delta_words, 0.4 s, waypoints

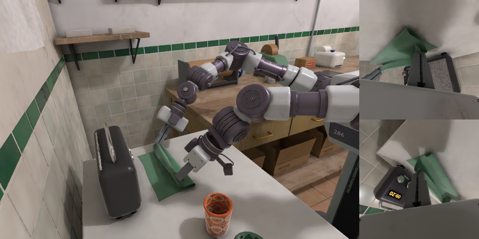R -105 415 653, -54 70 -47, 80 60 -4, 2. L -26 415 470, -62 78 8, -43 -25 -87, 2. Camera 1303, -2 43 90, 100 5 0

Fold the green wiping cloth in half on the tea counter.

R left 22 down 20 near 10 tipaway 0 close 2 L left 23 down 19 near 10 tipaway 0 close 2
